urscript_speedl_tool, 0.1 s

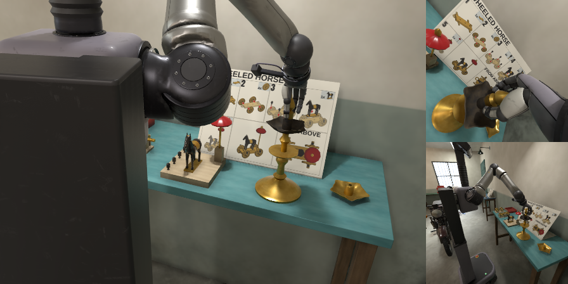R 207 325 853, 0 100 0, 37 0 93, 35, tips 12 16 104, 18 63 106, 4 63 105, -10 64 103. Base. Camera 566, 2 44 90, 100 -4 0

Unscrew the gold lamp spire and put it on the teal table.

speedl(in_tool([-0.005, 0.009, 0.000, 0.01, 0.01, 1.87]), a=5)
rq_move(142)
set_thumb([0.000, 0.000, 0.000])
set_index([0.000, 0.000, 0.000])
set_middle([0.000, 0.000, 0.000])
set_ring([0.000, 0.000, 0.000])
set_base([0.000, 0.000, 0.00])
